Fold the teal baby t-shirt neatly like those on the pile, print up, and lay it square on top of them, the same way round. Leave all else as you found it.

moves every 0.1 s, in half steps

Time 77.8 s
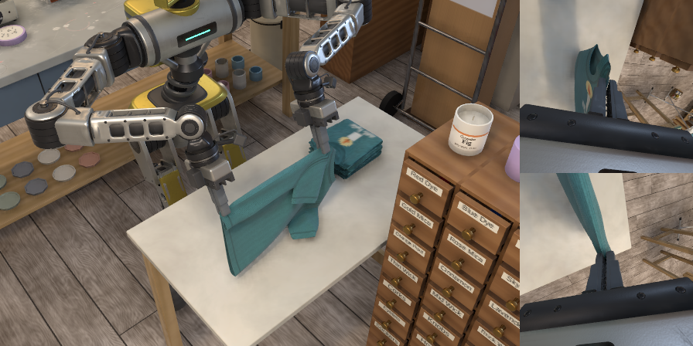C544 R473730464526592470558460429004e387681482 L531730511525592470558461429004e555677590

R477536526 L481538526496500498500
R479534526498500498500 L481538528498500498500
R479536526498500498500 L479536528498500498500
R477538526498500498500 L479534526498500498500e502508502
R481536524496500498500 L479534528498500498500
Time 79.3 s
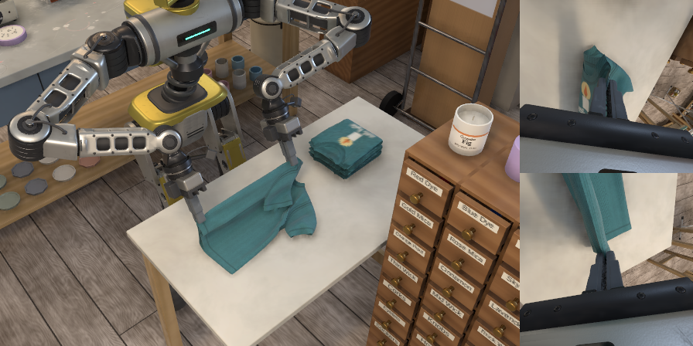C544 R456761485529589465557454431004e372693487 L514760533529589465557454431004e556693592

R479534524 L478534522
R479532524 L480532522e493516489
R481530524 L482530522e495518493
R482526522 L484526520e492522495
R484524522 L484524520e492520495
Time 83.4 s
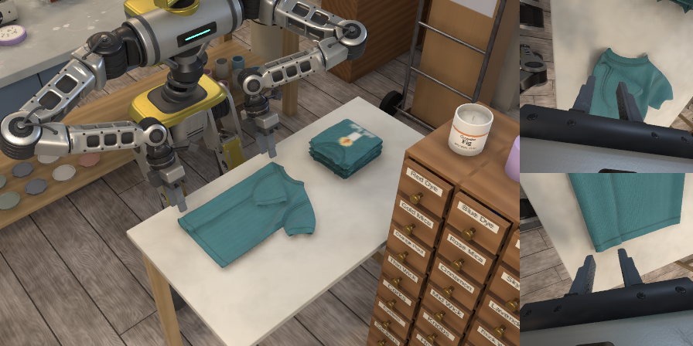C544 R441767503519595477561470426036e365695491 L498767550518596477558470424033e554701590

R518496484511500509500 L510494457512516505500e505472494
R525498474511500509500 L514494443512516505503
R531498469509500509500 L520492426511518507500
R536496461509500507505e540488482 L525492414511518507500
R539498456511500507500 L528494406511516507500
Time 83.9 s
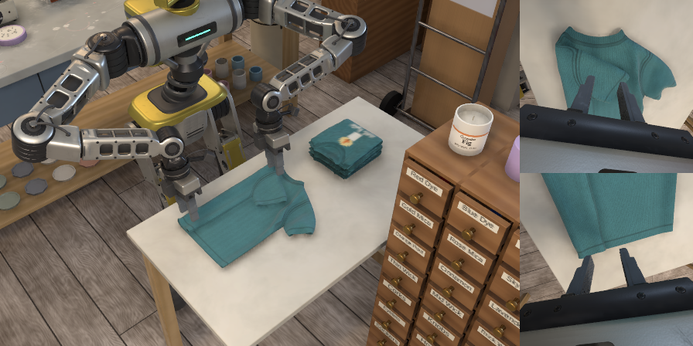C544 R449767494511599487563483424041e374693486 L504765531510599486546483413036e552695585

R539500450511500509500 L528494402511516507500
R539500450509500509500 L530496405512518505500
R539500454509500507500 L529496412512518505504
R534500457509500507500 L530496425512516505500
R530500461509500509503 L529496435510516505500
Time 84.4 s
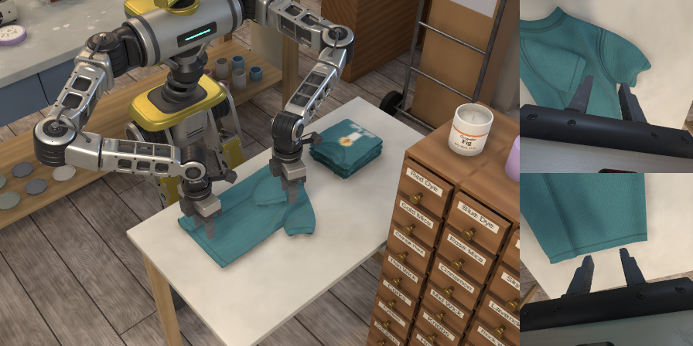C544 R459767481503600497564496423043e387692482 L511764507502600497532497405040e543695573

R528500467507500507500 L527500448506514505500
R523502470504500502496 L524504460504508502500
R519506474 L524508466502504500500
R517508476500500500500 L521510470
R516512478 L519514474
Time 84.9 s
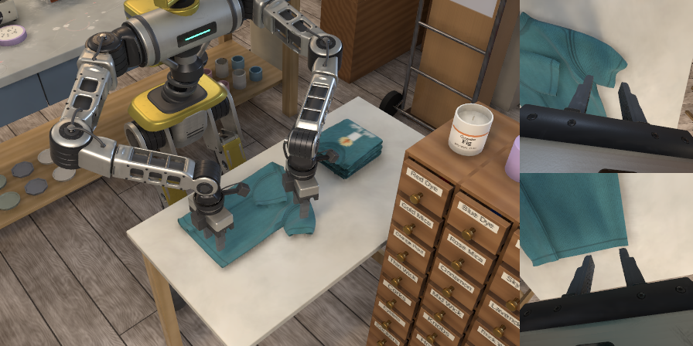C544 R465768474500600500564500423040e395693481 L518765496500600500527500404040e535697566

R514516479 L516518478
R512520481 L512520479
R512520485 L510520483
R510518485 L509520487
R507514487 L507516491
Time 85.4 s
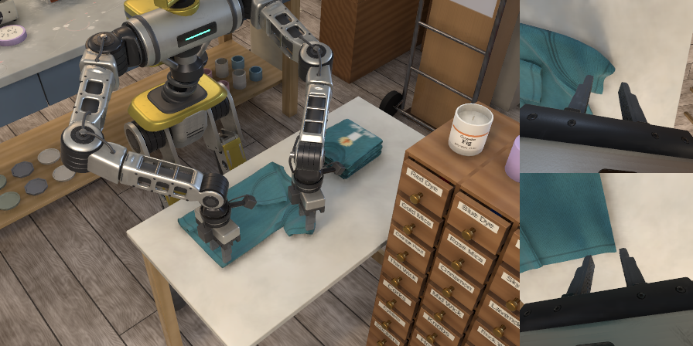C544 R468773469500600500564500423040e400696481 L521771492500600500527500404040e528700562

R505508492
L500502498
R500500500
hold
L500502500
R502506500 L500508500
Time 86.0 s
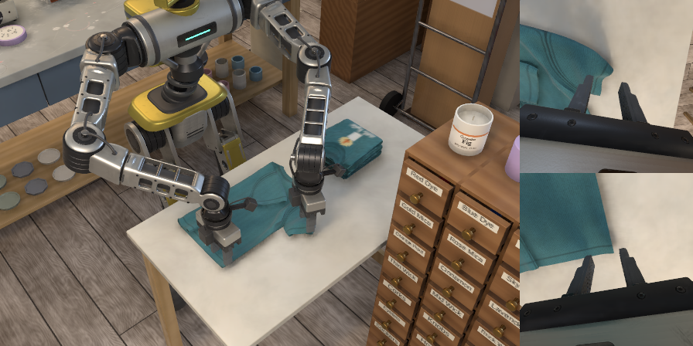C544 R469774468500600500564500423040e401697481 L521771491500600500527500404040e527701561

R502514500 L498518502500502500500
R502520502 L498526504500504500500
R504522502 L497528506500506500500
R504522502 L498528504500506500500
R502524502 L498528504500504500500
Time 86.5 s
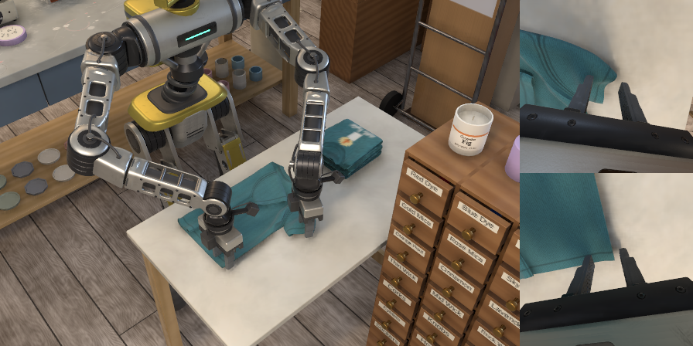C544 R469778469500600500564500423040e403699482 L521777492500600500523500403040e526704562

R500522502 L498524504500504500500
R500516500500500500496 L498522504500504500496
R500510500 L498514504
R498506502500500500494 L498504502500500500495
R498506504 L500506502
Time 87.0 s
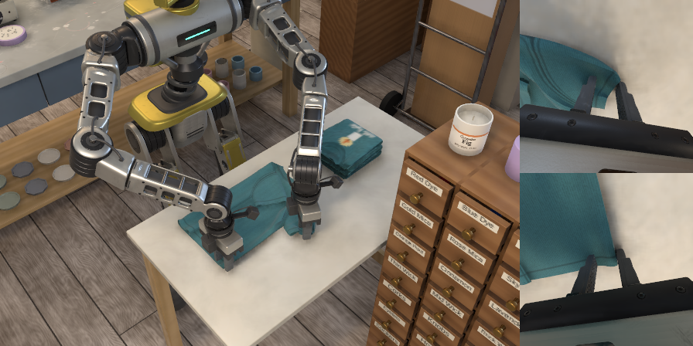C544 R469782469500600500564500423031e404701482 L520782493500600500521500402031e525706562

R498506504500500500495 L500506502500500500495
L500506504
R500506502500500500496 L500506504500500500496
R498506504
R498506504500500500496 L500506502500500500496
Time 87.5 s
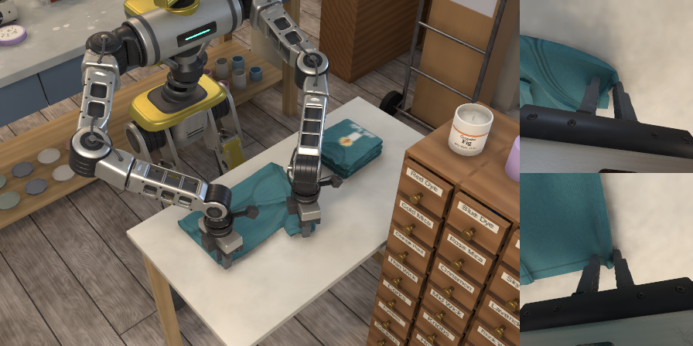C544 R469782470500600500564500423022e403701482 L520782494500600500520500402022e526706562

R498506504e502492498 L500506504
R498506504500500500495e496494500 L500506504500500500495
R495506506
R494506503502500500497 L498506502500500500497
L500506504
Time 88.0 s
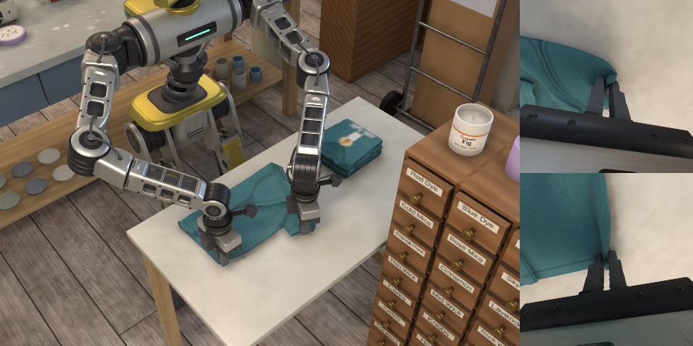C544 R468782471500600500564500423009e403700482 L520782494500600500520500402010e527706563

R496508502500500500497 L500506504500500500497
hold
R496508502 L500506502
R496506504 L502506504
hold
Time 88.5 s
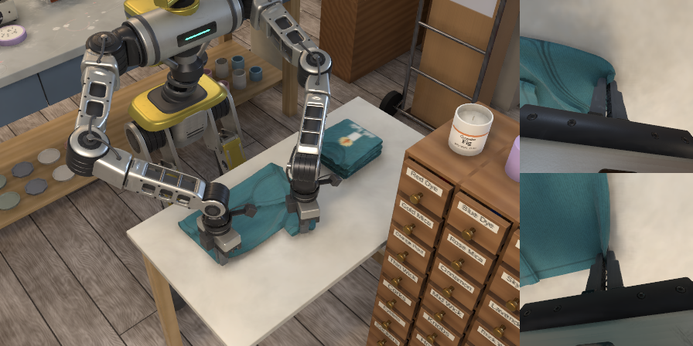C544 R468782471500600500564499423004e402700482 L519782495500600499520499402004e528706564

L502504504
hold
L500506502502500500495
hold
hold
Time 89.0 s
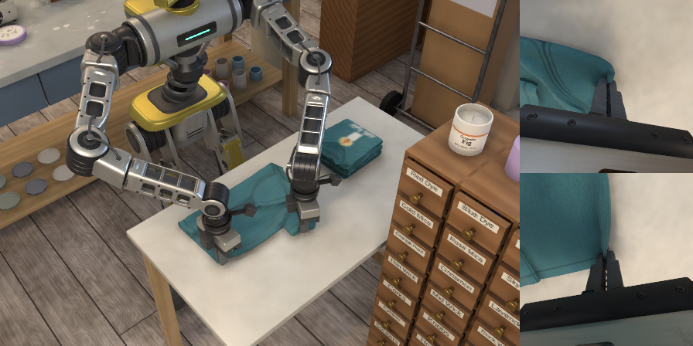C544 R468782471500600500564499423004e402700482 L519782495500600500520500402002e528706564

hold
hold
R496502502 L500496502500496500500
R496496504498502500500 L500488502498494498500
R498492502498502498500 L500482500496494498500
R500492500496500496500 L498478502496494498500
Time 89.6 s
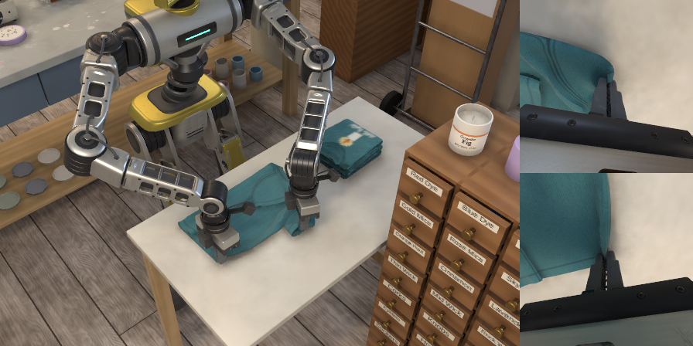C544 R468781471501600498563498423004e401699482 L519779496501600498524498403002e531705565

R500492502 L498478504496492498500
R498490502496500498500 L495478506496490498500
R498490502494500495500 L493476507496490498500
R498490502494500495500 L493474507496490498500
R498488504494500495500 L491476509494490497500
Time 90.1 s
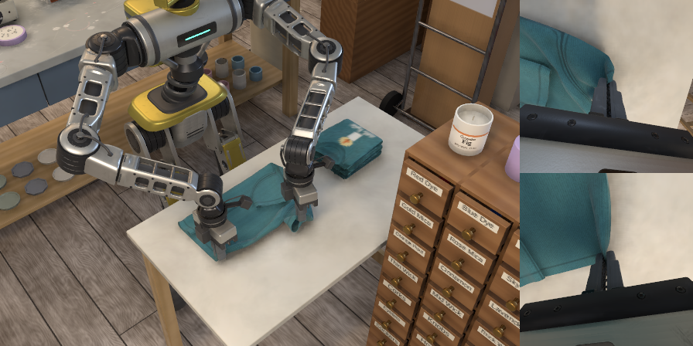C544 R467778472505600494563492423004e398698482 L518772497505600494533493406002e535700567

R497488506494500495500 L491476513494488497500
R495490508494500495500 L488474517494488495500
R495490508494500495500 L486474519494488495500
R493492507494500495500 L484476520494488497500
R493492509494500495500 L484478522494486497500
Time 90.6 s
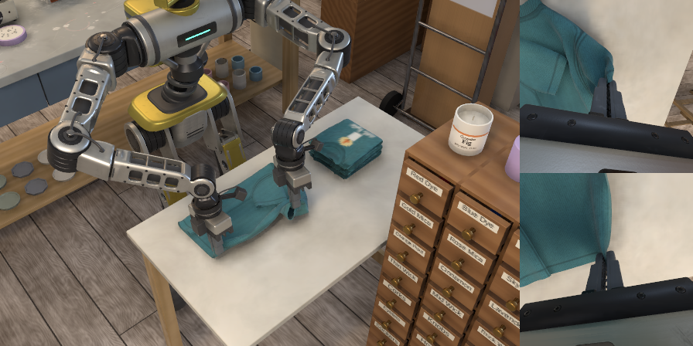C544 R466775474509599489563485424004e393696482 L514766502509599490542487410002e541696571

R491490509495500493500 L482480522492486497500
R491490509493500493500 L480478522492488497500
R489492509492500495500 L477482526492486497500
R489492511492500495500 L477486528492486497500
R489494511492500495500 L477488530492486497500
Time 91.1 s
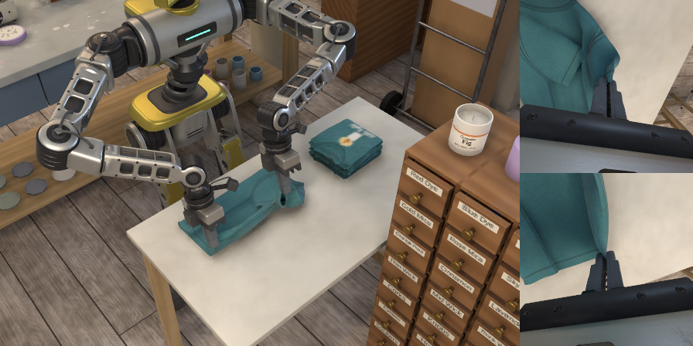C544 R463773477515597481562476425004e387695483 L508760510514598483554478419002e544692574

R491494511495500493500 L475492532492486497500
R491496513495500493500 L475496532492486497500
R491498513492500495500 L475498530492486497500
R489500513492500495500 L475502528492486497500
R489502511493500493500 L475508528492486497500
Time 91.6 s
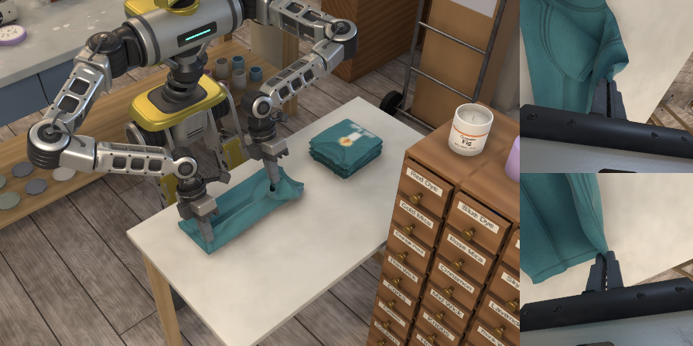C544 R460772480521595475560468427004e382696484 L501760518519595477564470429002e545692575

R491504511493500493500 L475510528492486499500e498504498
R493506511494500495500 L475512526492488499500
R493506511494500495500 L477514524490488499500
R493506507492500495500 L482514522490488499500
R495506508492500495500 L486516521492488499500
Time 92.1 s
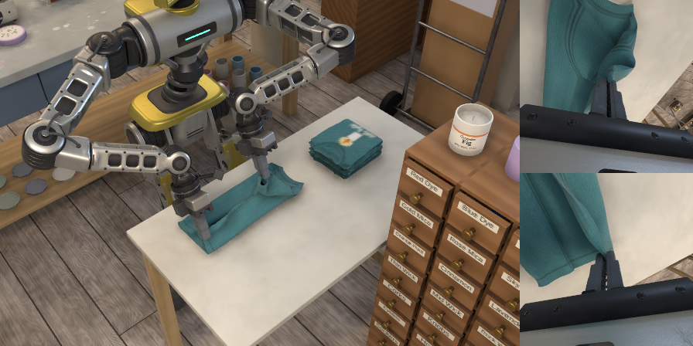C544 R458773483525592469559460429004e378697485 L495763524523593472571464439002e544695574

R495508508494500495500 L486520519492488499500
R493508505495500493500 L488524517492488499500
R495508506495500493500 L490526515492488499500
R498510504494500495500 L491524511492490499500
R498508502494500497500 L491524511494492499500
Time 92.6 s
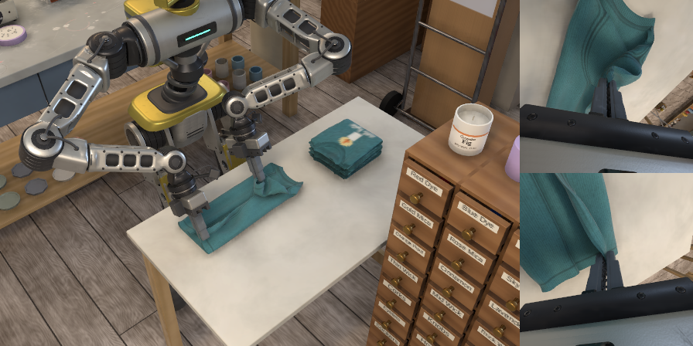C544 R457776484530588464556453432004e376700486 L492770529527590467577459451002e542701573

R498508502496500498500 L493522507494492499500
R498508502496500496500 L495520506492492499500
R498508500496500496500e498498500 L496518504494492499500
R498508500496500498500e502498498 L496518502496494500500
R500506500496500498500e504504500 L500516498494494499500
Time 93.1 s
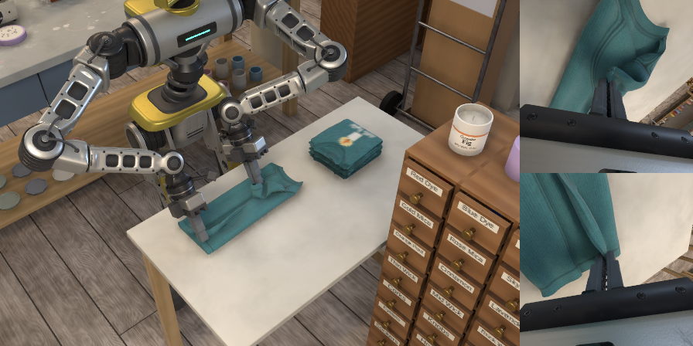C544 R456778485533586461555449434004e376700486 L491775530530588464580456458002e540706573

R500506500496500498500e500508502 L502514498
L502508500498498500500
hold
hold
hold
R500500500500500500512 L500498500498500498500
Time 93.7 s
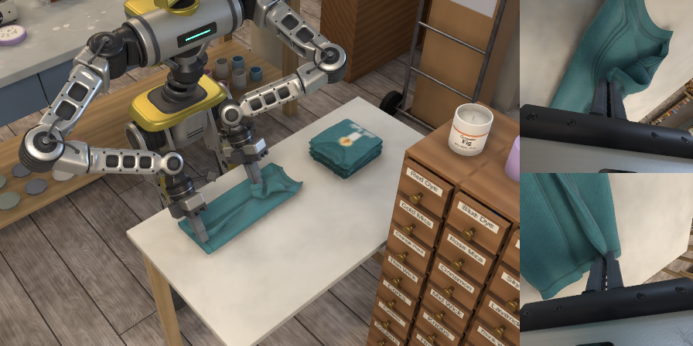C544 R456778485533585460554448434004e376701487 L491777530531588463580455460002e539708573

L498498502496500496500
L496498504493500493500
R500500502 L495500506493502493500
R495498508502500500500 L497500506493504491500
R488498515504500502500 L495498508491502489500
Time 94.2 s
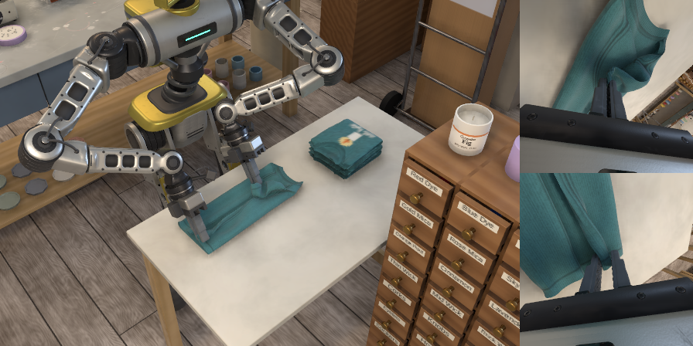C544 R456778486533586461554448434016e375701487 L490776531536583457576447462002e537709572

R484494518 L495498508491502489500
R482488520504500504504 L493498507491504489500
R484484518505500507500 L493498507491504489500e480496482
R491482513507500507509 L493496505491502489500e478488478
R493478509511500509500 L496496504491502491500e478490480
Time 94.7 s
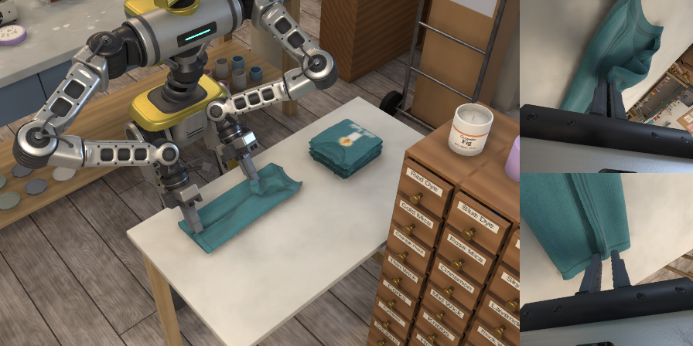C544 R452774490528589465557455431022e373699487 L488775533543574449569436465002e532709567

R491472507515500512512 L496498504493502491500e482492482
R493472505513500509500 L497498506495502493500e482490484
R496476504509500507500 L500498504495502493500
R498486502506500505500 L500500502e491494491
hold
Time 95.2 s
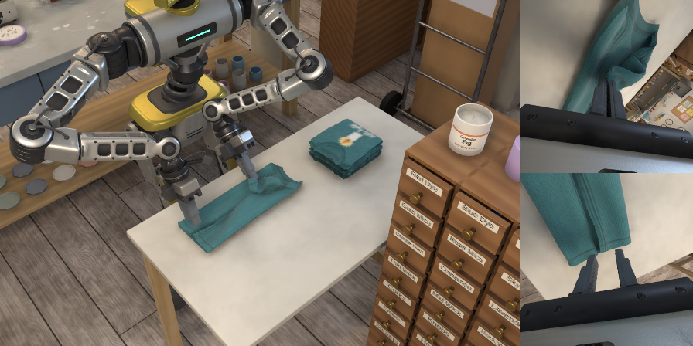C544 R450768492522594474560466428028e372695487 L488775534546570445565431467002e528706564

hold
hold
hold
L500500500500500500515
L500500500500500500511
hold
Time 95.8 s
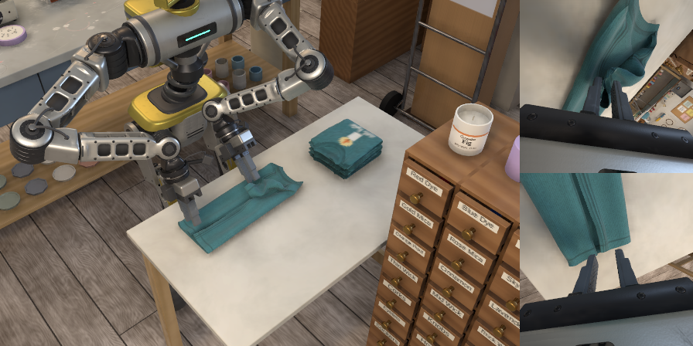C544 R450768492522594474560466428028e372695487 L488775534546570445565431467013e528706563

hold
L498500502
L495500508e493494493
L491500511502500502500e489490491
L489498513e489486489
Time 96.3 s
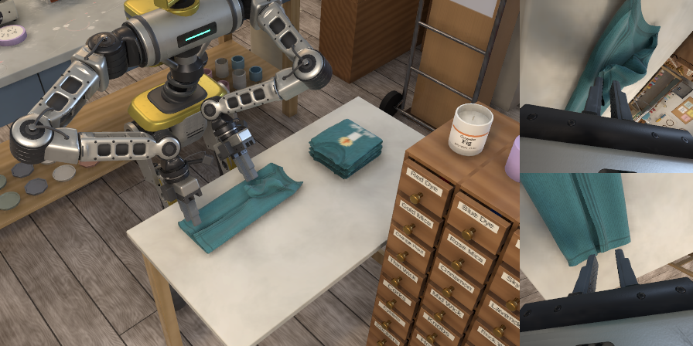C544 R450768492522594474560466428028e372695487 L486775535545570445566432467013e527705562

L488496515504500502500e485486488
L486492515e487488489
L487490513504500502500e489488491
L489488509e491484491
L493486505508502505504e500476496
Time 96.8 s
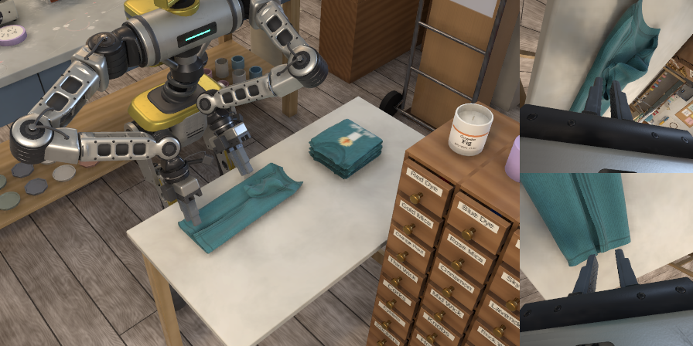C544 R450768492522594474560466428028e372695487 L483772539543573447567435464013e524701559

L496484504517506508500
L496480504521508510505
L496474502523510510500
L496470500521510510503
L498470500519508508500
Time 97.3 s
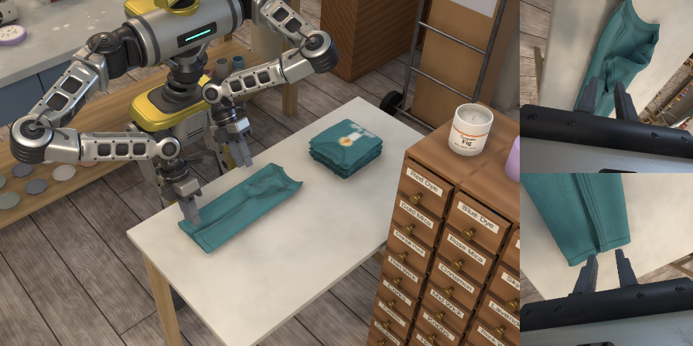C544 R450768492522594474560466428028e372695487 L482766539532586460569450447025e531692562

L498474502516506506500
L498478502514506505500
L500484502510504505500
hold
L500500500500500500505
